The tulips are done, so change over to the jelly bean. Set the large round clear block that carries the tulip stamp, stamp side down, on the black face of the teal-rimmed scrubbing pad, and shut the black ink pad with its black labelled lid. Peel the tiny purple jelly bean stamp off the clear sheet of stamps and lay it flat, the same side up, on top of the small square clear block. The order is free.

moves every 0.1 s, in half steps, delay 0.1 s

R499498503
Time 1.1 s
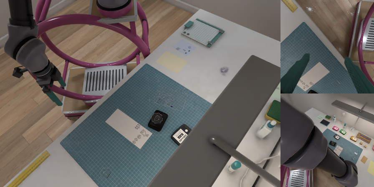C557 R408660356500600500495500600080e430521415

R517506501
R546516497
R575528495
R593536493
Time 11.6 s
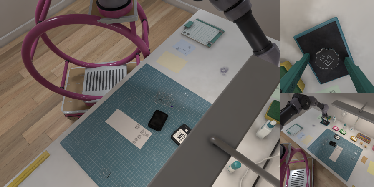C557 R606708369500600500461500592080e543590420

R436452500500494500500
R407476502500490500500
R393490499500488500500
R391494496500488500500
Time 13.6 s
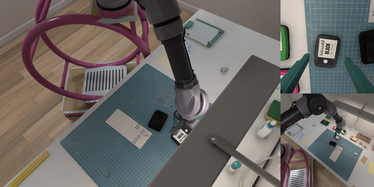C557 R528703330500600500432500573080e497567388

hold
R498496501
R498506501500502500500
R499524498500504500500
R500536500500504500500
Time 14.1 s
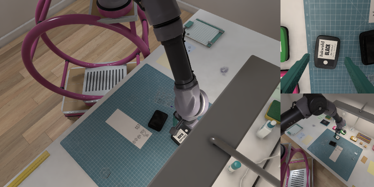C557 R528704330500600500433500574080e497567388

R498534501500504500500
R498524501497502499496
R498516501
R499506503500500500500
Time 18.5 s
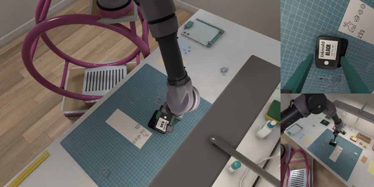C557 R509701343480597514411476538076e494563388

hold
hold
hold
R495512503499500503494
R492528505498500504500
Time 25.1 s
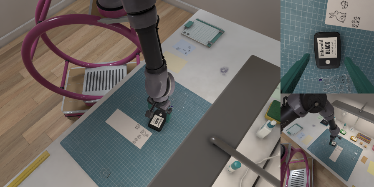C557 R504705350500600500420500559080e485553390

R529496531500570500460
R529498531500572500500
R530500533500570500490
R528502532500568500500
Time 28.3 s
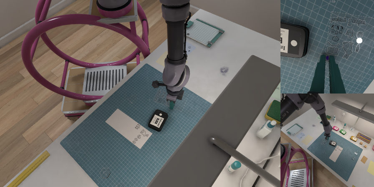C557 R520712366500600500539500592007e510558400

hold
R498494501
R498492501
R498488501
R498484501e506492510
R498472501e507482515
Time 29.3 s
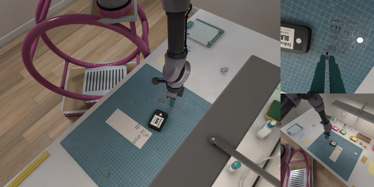C557 R520706366500600500539500592007e511553403

hold
hold
R475482509
R449470516
R420476523
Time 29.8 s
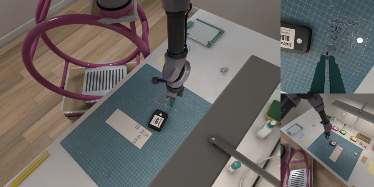C557 R520706366500600500539500592007e509551403

R402490529
R392498531
R390500532
R390498532
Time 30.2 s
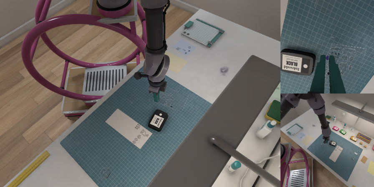C557 R502702371500600500539500592007e494545399

R393498530
R407500528
R424500522
R456498513
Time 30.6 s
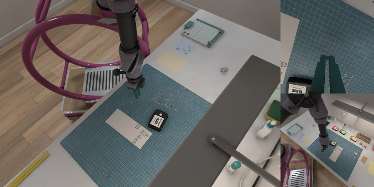C557 R477703378500600500539500592007e475543393

hold
hold
hold
hold
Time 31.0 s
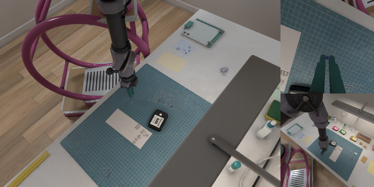C557 R472703379500600500539500592007e470542392

hold
R498500501
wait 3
R503512501
R502528499
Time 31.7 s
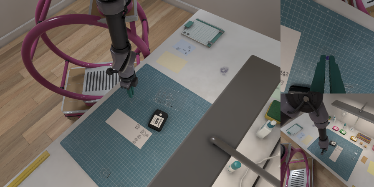C557 R472703379500600500539500592007e470543392

R502532499
R500524500
R499514503
R498506501
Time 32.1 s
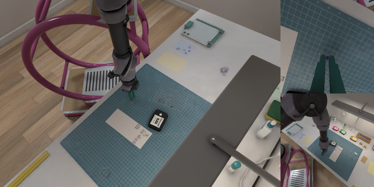C557 R472709379500600500539500592007e470548389

hold
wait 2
R499498503500500500515
hold
hold
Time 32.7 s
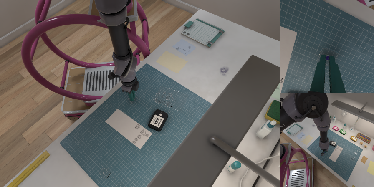C557 R472710379500600500539500592007e470550388

R498498501
hold
hold
R498486501500500500509
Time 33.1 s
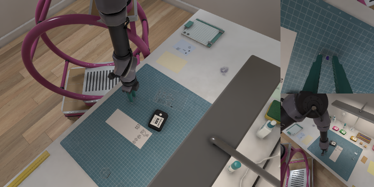C557 R472710379500600500539500592022e470550388

R498462501
R499436503500500500529
R499416503
R500414500500500500520
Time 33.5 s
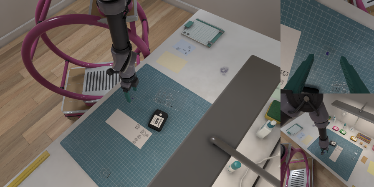C557 R472701379500600500539500592060e471543392

R498426501
R498452501
R499478503
hold
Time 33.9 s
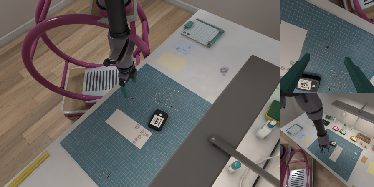C557 R472688379500600500539500592080e471530402

R498498501
hold
hold
hold
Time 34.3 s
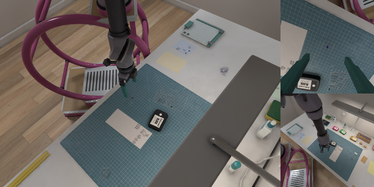C557 R472688379500600500539500592080e472530403

hold
R499498503
hold
hold
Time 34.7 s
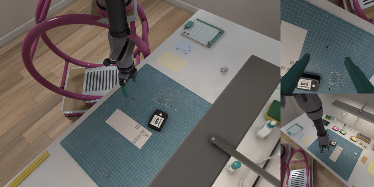C557 R472688379500600500539500592080e472530403

hold
hold
hold
hold
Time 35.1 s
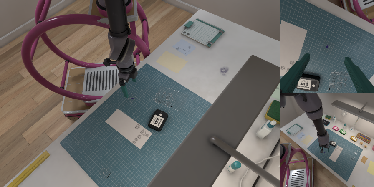C557 R472688379500600500539500592080e472530403

done
